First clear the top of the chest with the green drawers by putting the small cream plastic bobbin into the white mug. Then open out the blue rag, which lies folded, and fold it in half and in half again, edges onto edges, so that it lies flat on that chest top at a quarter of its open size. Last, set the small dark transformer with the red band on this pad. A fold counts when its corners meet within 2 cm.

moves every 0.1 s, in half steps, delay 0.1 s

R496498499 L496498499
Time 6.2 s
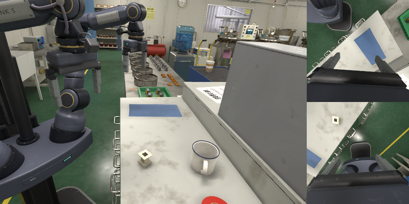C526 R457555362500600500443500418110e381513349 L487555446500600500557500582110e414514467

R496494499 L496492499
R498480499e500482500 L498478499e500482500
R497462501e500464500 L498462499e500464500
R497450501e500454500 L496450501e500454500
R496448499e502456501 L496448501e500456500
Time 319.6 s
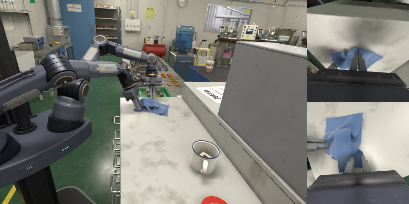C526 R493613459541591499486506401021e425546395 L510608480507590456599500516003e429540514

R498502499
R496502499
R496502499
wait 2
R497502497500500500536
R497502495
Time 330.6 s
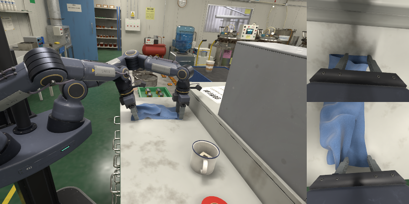C526 R491614441534594506516500401057e429538374 L546614450500600500516500401058e479553489

R498504499502500501490 L498504499
R498504499502500501490 L496504501500500500490
R498504499500500500490 L497504501500500500490
R498504499500500500490 L498502499500500500490
R498504499500500500490 L496502499500500500490
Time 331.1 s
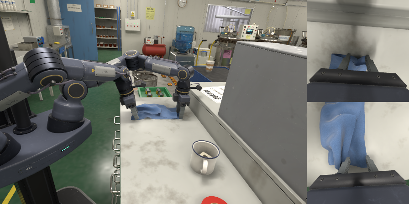C526 R491614441534594506516500401038e429538374 L547614450500600500516500401038e479554489

R496504499500500500490 L496504501500500500490
R496504499500500500490 L497504501500500500490
R498504499500500500490 L498504499500500500490
R498504499500500500490 L498502499500500500490
R496504499500500500490 L498502499500500500491
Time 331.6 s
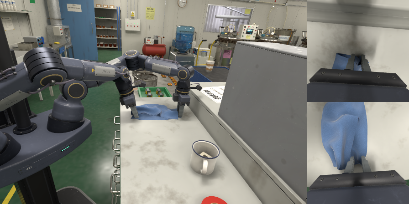C526 R491614441534594506516500401019e429537374 L546614450500600500516500401012e479553489

R496504499500500500491 L498504499500500500495
R499504497499502502495
R499504497499502502495
R496506499 L496504501
hold
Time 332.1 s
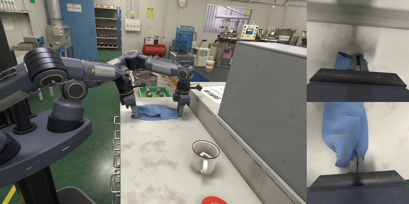C526 R491614441534594506516500401003e429537374 L547614450500600500516500401003e479553489

hold
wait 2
R496502499 L497500501
R496480501501498504500 L495478503
R494454504502498507500 L493452508503500499500
R494426506502498507500 L490424511503498499500
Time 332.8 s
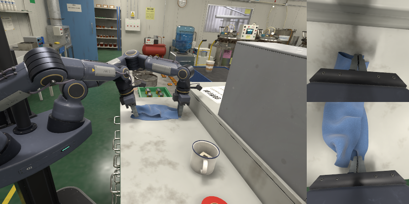C526 R491612441532594506516501401003e428537374 L546612450500600500516500401003e478551489

R491412510501496509500 L487412513504498499500
R490406511501496509500 L488406517504496501500e489462490
R490408511504496506500 L489408522504496501500e489466490
R489412513506494500500 L486414525506496502500e489466488
R488412517509494497500 L483412526508494501500e489464484
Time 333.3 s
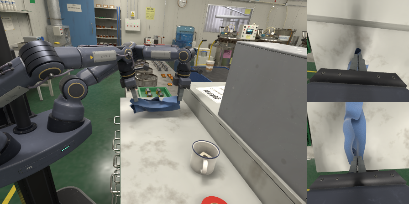C526 R489589444526596510520505402003e425532376 L544590455499600504519504402003e474540487

R487412519510494495500 L482412530510492501500e487456477
R486414518510494495500 L482414534510492503500e484452472
R485414520511492493500 L482414536510492503500e483452467
R484414524513492494500 L481414538510492501500e485458468
R481418525513492494500 L478416541512492502500e488462467
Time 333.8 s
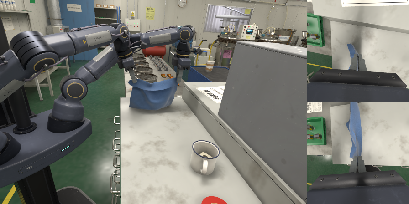C526 R486566449529593521526513404003e420526377 L540567464497599512526512404003e469528480

R483424526513492494500 L478424541511492504500e492468468
R485438520510494495500 L481444532508492502500e495478475
R491466510 L489476513504496501500e500492487
R495490503503498499500
hold
